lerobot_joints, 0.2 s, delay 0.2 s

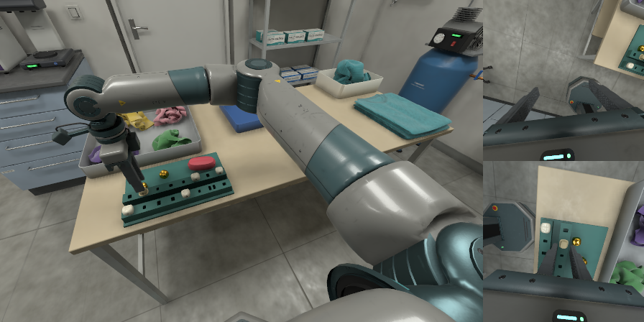R joints 94 9 -89 90 -86 91 -2, 586 58 82, 0 0 -100, 99 -11 0, 32. L joints 117 71 -85 117 113 -113 70, 440 423 264, 0 0 -100, 33 -94 0, 128. Torso joints 628. Base. Head -28 44. Camera 128 -36 518, 64 -34 -69, -46 -89 0
{"right_j1.pos": 94.0, "right_j2.pos": 8.7, "right_j3.pos": -89.4, "right_j4.pos": 89.9, "right_j5.pos": -86.4, "right_j6.pos": 91.1, "right_j7.pos": -2.2, "right_grip.pos": 25, "left_j1.pos": 116.7, "left_j2.pos": 71.4, "left_j3.pos": -84.5, "left_j4.pos": 116.5, "left_j5.pos": 112.7, "left_j6.pos": -113.2, "left_j7.pos": 69.6, "left_grip.pos": 100, "t1.pos": 628.4, "forward.pos": 0.0, "left.pos": 0.0, "turn_left.pos": 0.0, "pan.pos": -27.6, "tilt.pos": 43.8}

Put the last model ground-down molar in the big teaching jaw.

{"right_j1.pos": 92.1, "right_j2.pos": 8.6, "right_j3.pos": -90.6, "right_j4.pos": 90.2, "right_j5.pos": -88.2, "right_j6.pos": 89.6, "right_j7.pos": -1.9, "right_grip.pos": 25, "left_j1.pos": 116.7, "left_j2.pos": 71.4, "left_j3.pos": -84.5, "left_j4.pos": 116.5, "left_j5.pos": 112.7, "left_j6.pos": -113.1, "left_j7.pos": 69.6, "left_grip.pos": 100, "t1.pos": 628.4, "forward.pos": 0.0, "left.pos": 0.0, "turn_left.pos": 0.0, "pan.pos": -27.5, "tilt.pos": 43.7}
